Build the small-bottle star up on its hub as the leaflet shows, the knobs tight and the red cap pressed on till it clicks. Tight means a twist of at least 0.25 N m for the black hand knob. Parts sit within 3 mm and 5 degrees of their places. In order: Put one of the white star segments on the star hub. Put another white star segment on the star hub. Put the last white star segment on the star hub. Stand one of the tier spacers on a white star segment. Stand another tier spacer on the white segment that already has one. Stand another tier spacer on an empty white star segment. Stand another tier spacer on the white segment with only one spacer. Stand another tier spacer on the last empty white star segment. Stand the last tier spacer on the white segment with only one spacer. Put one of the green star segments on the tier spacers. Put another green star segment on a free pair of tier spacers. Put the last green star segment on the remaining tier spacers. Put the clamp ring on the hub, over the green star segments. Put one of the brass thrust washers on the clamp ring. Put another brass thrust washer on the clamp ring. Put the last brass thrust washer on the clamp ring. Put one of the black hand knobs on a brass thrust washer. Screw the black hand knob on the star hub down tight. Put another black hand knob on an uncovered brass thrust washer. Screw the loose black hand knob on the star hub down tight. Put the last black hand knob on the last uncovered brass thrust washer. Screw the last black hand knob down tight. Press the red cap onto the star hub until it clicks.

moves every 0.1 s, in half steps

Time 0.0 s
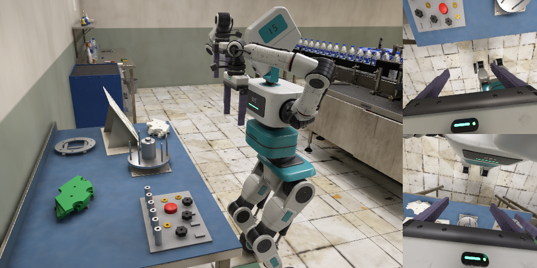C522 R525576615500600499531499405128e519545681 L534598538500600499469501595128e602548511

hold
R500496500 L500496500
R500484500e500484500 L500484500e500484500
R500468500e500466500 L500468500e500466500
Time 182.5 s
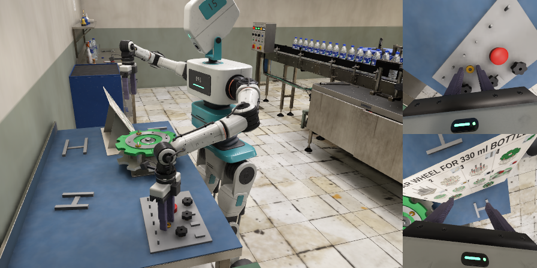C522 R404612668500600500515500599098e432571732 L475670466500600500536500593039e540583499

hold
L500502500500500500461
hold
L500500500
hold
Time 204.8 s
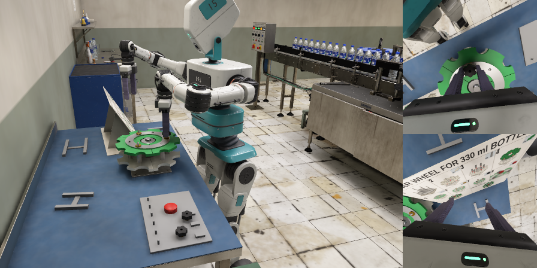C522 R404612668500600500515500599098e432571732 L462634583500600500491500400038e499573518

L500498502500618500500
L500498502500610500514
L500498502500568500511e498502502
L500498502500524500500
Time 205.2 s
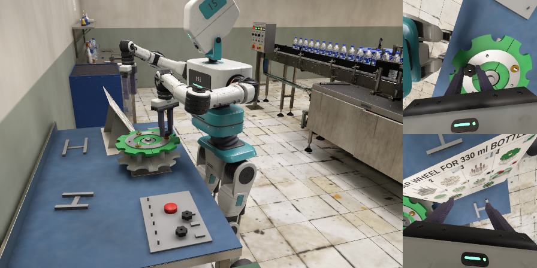C522 R404611668500600500514500599098e432571732 L462634583500600500434500425046e499575518

hold
L500502498500492500500
L500502498500450500500
L502500500500406498500e500488502
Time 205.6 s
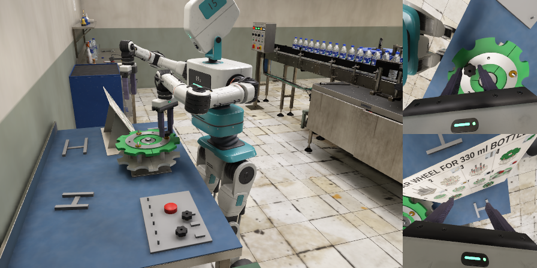C522 R404612668500600500514500599098e432571732 L462634583500600500455500411049e499575518

L502500500500388498500
L500500500500386500500
L500500498498384500500
L500500500498384500500e500484502
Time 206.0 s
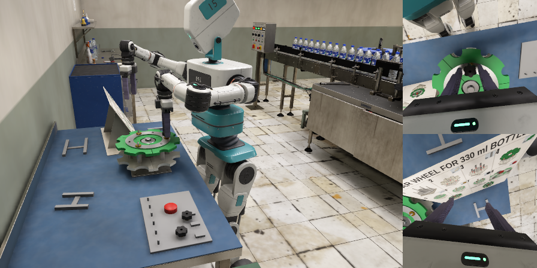C522 R404612668500600500515500599098e432571732 L462634583500600500528500404049e499573518

L500500500500384500500
L500500500500384500500
L500500500500384500500
L500500500500384500500e502482502
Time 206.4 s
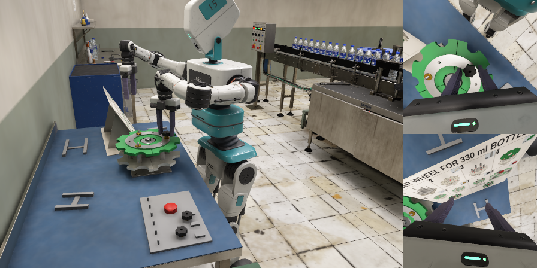C522 R404612668500600500515500599098e432572732 L462634583500600500595500470049e500570518

L500500500500384500500
L500498500500384500500
L500500500500384500500
L500500500500384500500
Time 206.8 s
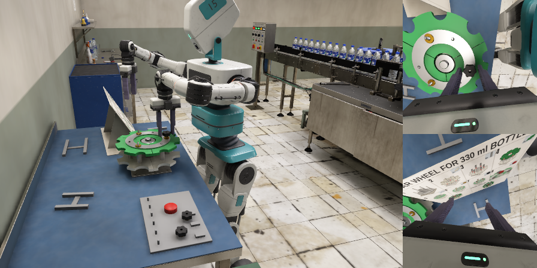C522 R404612668500600500515500599098e432572732 L462634583500600500584500554049e500567518

L500500500500384500500e502482502
L500500500500384500500
L500500500500386500500
L500500500502386500500e504484502
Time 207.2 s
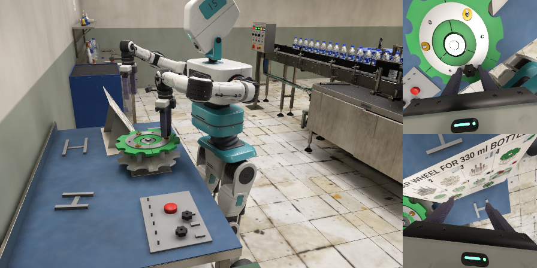C522 R404612668500600500514500599098e432571732 L462634583500600500513500599049e500564519

L500500500500384500500
L500500500500384500500
L500500500500384500500e504482502
L500500500502384500500
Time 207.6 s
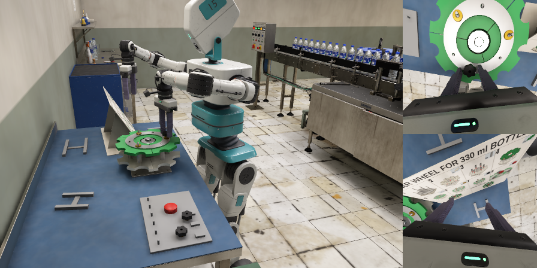C522 R404612668500600500515500599098e432572732 L462634583500600500432500574049e501560520

L500500500502384500500
L500500498500392500460e504480504
L500500500500432500460
L500500500500476500460
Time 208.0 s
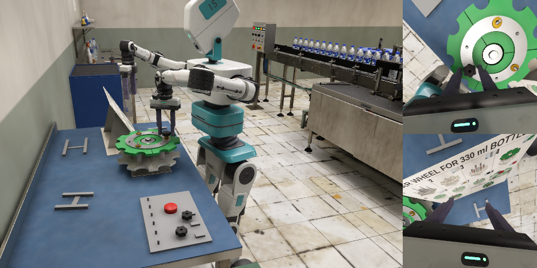C522 R404612668500600500515500599098e432572732 L462634583500600500402500520041e502556520

hold
L500500500500500500490
L500500500500500500490
L500500500500500500490
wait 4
L500500500500550500500
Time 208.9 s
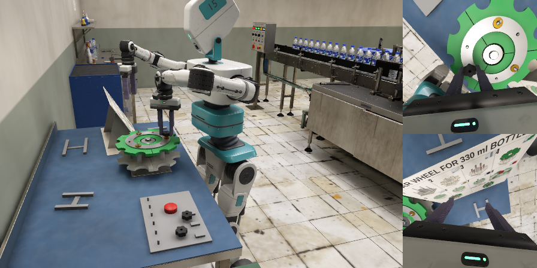C522 R404612668500600500515500599098e432572732 L462634583500600500403500524037e502556520

L500500500500598500500
L500500500500614500500e496516498
L500500500500616500500
L500500500500616500500
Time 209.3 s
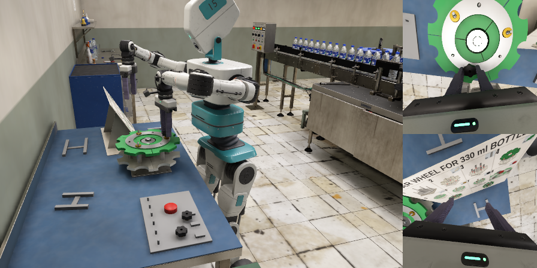C522 R404611668500600500515500599098e432571732 L462634583500600500445500584037e501560519

L500500500500616500500
L500500502500616500500e496514500
L500500502500616500500
L500500502500616500500
